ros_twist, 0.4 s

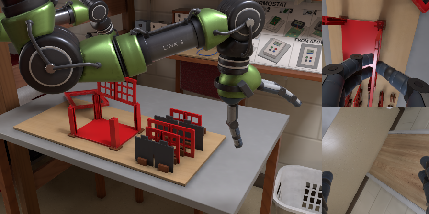R 592 -319 279, 59 -11 -80, 79 -15 60, 126, tips 0 -75 146, 12 74 147, -12 74 147. L 412 323 217, -9 -3 -100, 80 60 -9, 0, tips 0 7 144, 12 -8 146, -12 -9 146. Base. Camera 122 -867 626, 35 84 -41, 92 -39 -1

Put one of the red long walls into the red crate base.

right_twist: {linear: {x: 0.000, y: 0.000, z: 0.000}, angular: {x: 0.00, y: 0.00, z: 0.00}}
right_gripper: {position: 0.126}
right_thumb: {thumb_x: 0.000, thumb_y: 0.000, thumb_z: 0.000}
right_index: {index_x: 0.000, index_y: 0.000, index_z: 0.000}
right_middle: {middle_x: 0.000, middle_y: 0.000, middle_z: 0.000}
left_twist: {linear: {x: -0.007, y: 0.009, z: -0.021}, angular: {x: -0.04, y: -0.03, z: 0.00}}
left_gripper: {position: 0.000}
left_thumb: {thumb_x: 0.000, thumb_y: 0.000, thumb_z: 0.000}
left_index: {index_x: 0.000, index_y: 0.000, index_z: 0.000}
left_middle: {middle_x: 0.000, middle_y: 0.000, middle_z: 0.000}
cmd_vel: {linear: {x: 0.000, y: 0.000}, angular: {z: 0.000}}
